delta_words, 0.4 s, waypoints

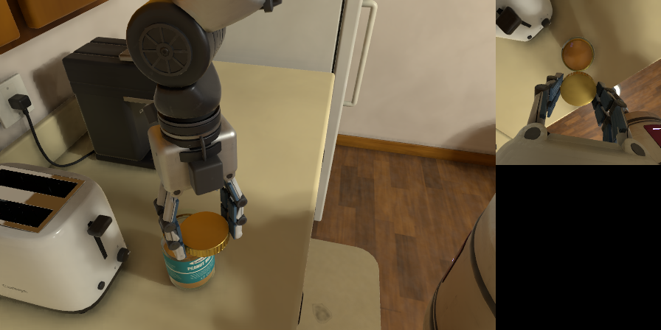R -61 368 316, 0 100 0, 90 0 43, 66. Camera 533, 0 64 77, 100 0 0

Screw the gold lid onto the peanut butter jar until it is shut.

R left 33 down 10 away 40 tipaway 0 close 12
